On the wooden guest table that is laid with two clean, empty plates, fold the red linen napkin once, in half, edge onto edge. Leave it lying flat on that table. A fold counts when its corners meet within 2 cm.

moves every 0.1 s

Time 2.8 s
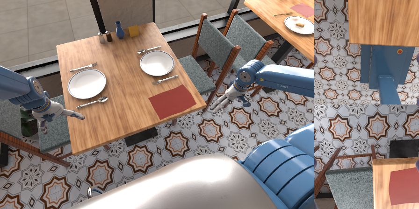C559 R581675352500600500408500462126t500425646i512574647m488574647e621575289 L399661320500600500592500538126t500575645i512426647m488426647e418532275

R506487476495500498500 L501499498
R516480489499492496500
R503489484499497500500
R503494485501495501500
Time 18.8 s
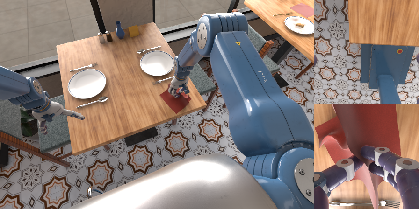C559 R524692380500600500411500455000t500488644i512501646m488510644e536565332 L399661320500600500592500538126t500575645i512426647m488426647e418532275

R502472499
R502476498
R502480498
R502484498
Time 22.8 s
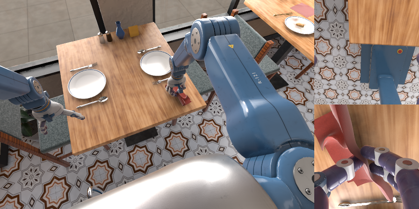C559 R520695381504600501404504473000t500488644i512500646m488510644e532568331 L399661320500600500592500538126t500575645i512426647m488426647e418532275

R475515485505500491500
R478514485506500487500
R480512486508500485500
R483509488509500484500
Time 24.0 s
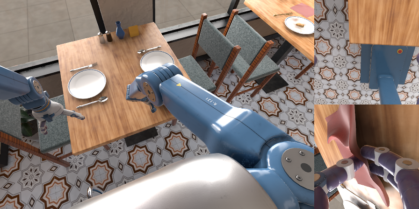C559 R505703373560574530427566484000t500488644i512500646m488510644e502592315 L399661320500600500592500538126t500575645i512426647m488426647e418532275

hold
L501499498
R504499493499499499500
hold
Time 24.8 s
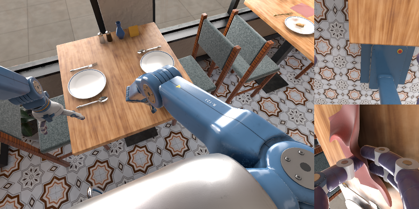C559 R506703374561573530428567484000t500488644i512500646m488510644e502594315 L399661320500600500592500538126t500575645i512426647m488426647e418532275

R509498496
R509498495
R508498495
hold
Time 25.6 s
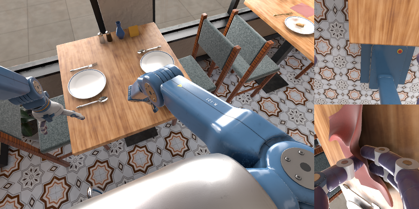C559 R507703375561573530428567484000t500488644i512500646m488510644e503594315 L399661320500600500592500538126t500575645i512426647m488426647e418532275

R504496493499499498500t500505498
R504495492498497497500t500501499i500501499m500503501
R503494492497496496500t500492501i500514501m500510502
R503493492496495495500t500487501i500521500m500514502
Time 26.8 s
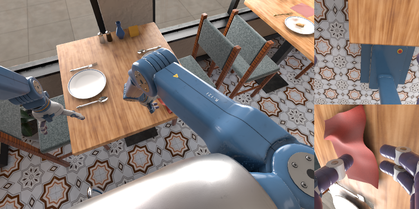C559 R500696366550583525423556470033t500474646i512525647m488524646e498580314 L400661320500600500592500538126t500575645i512426647m488426647e418532275

R504476482492500516500
R510478485493501514500
R513482489494501512500
R512486492496500510500
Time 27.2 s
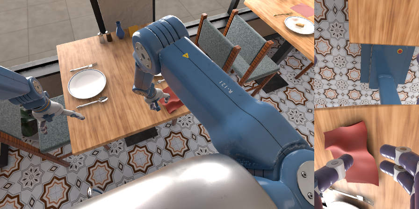C559 R502688361534593517414537466033t500474646i512525647m488524646e500560316 L399661320500600500592500538126t500575645i512426647m488426647e418532275

R508493496498500505500
R504497497499500502500
R502499498
hold
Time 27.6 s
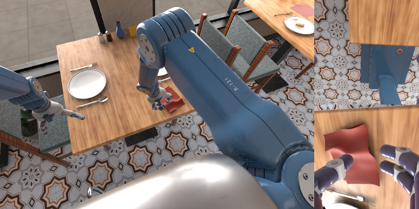C559 R504687360530594515412534465033t500474646i512525647m488524646e503557317 L399661320500600500592500538126t500575645i512426647m488426647e418532275

R501499498500501500500t500494500i500506500m500506500
R503500499500503500500t500482500i500518500m500518500
R504501501501506501500t500482500i500518500m500518500
R505502503501509503500
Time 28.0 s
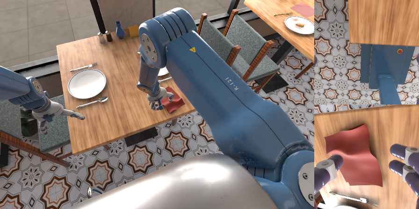C559 R504688361530594514410533471064t500459646i512540647m488540647e504558318 L399661320500600500592500538126t500575645i512426647m488426647e418532275

R506502504501511503500
R507502504501513504500
R508502504501514504500
R508503505502515504500
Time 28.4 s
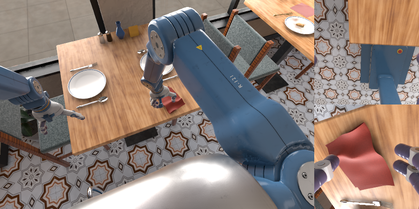C559 R507689364527596509405528489070t500456646i512543647m488543646e508559321 L399661320500600500592500538126t500575645i512426647m488426647e418532275

R508503506502516504500
R508504506501517505500
R509503507501518505500
R510504506501518505500
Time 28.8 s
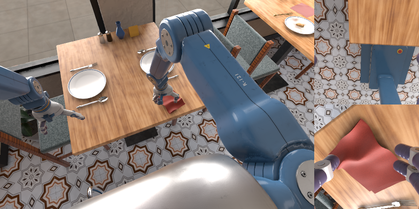C559 R510691367522598504403521514070t500456646i512543647m488543646e514561325 L399661320500600500592500538126t500575645i512426647m488426647e418532275

R510504506502518505500
R510504506502518505500
R509503506502518505500
R509504506501518505500
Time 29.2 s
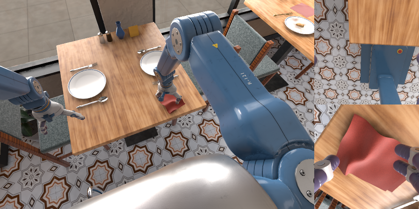C559 R513693370515599501409513539070t500456646i512543647m488543646e520563327 L399661320500600500592500538126t500575645i512426647m488426647e418532275

R509504506501517505500
R509504505501516504500
R508504505502515504500
R508504504501514504500
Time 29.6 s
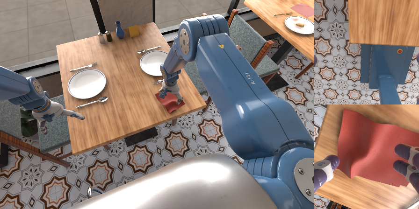C559 R516696373508600499420507559070t500456646i512543647m488543646e525566329 L399661320500600500592500538126t500575645i512426647m488426647e418532275

R508504504501514504500
R507503504501512503500
R506503503501511503500
R506502502501510502500
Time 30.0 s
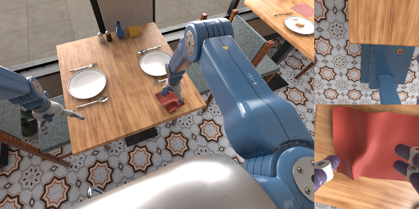C559 R518698375503600499431503572070t500456646i512543647m488543646e529568331 L399661320500600500592500538126t500575645i512426647m488426647e418532275

R506502501501508502500
R505502500501507502500
R504502500501505502500
R503501500501504501500
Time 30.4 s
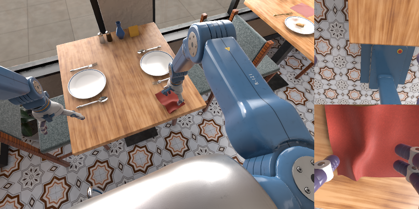C559 R519699376500600500437500578070t500456646i512543647m488543646e531570331 L399661320500600500592500538126t500575645i512426647m488426647e418532275

R502502499500503500500
R502507498
R501513498
R502513497
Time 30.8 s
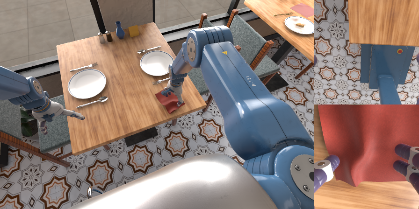C559 R519703377500600499439501579070t500456646i512543647m488543646e531574331 L399661320500600500592500538126t500575645i512426647m488426647e418532275

R502508498
R501503498
R501501497
hold
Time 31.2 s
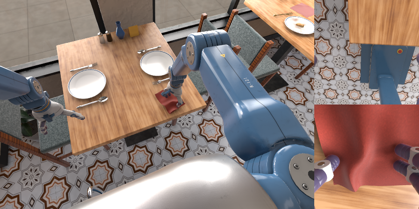C559 R519705377500600500439501579071t500456646i512543647m488543646e531577331 L399661320500600500592500538126t500575645i512426647m488426647e418532275

hold
hold
R501500499500500500500t500494500i500506500m500507501
R500500500t500489500i500513499m500514500
R500500500i500515499m500516500
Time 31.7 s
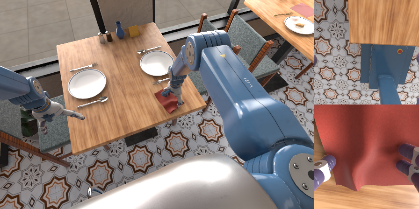C559 R519705378500600500439500579085t500449646i512551647m488550647e531577331 L399661320500600500592500538126t500575645i512426647m488426647e418532275

R499500500i500509499m500514499
R499500501i500502500m500510499
R499499501i500498501
R499499501m500503500
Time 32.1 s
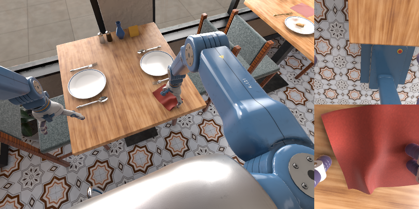C559 R518705378500600500439500579096t500445646i512556646m488561646e530578331 L399661320500600500592500538126t500575645i512426647m488426647e418532275

Rm500500501
R501499499i500499500m500495501
Rm500493501
Rm500494500
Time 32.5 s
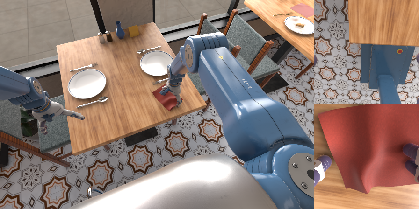C559 R517705379500600500439500579094t500445646i512553647m488558647e530578331 L399661320500600500592500538126t500575645i512426647m488426647e418532275

Rm500494500
R502499496i500501500m500495500
Rm500495500
hold
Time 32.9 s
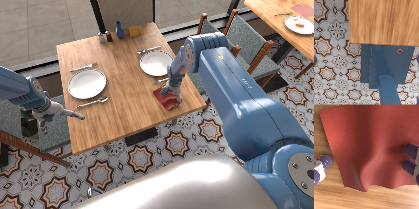C559 R517705379500600500439500579092t500445646i512554647m488554646e530578331 L399661320500600500592500538126t500575645i512426647m488426647e418532275

Ri500501500
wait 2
Ri500502500
R502497497
R502494497
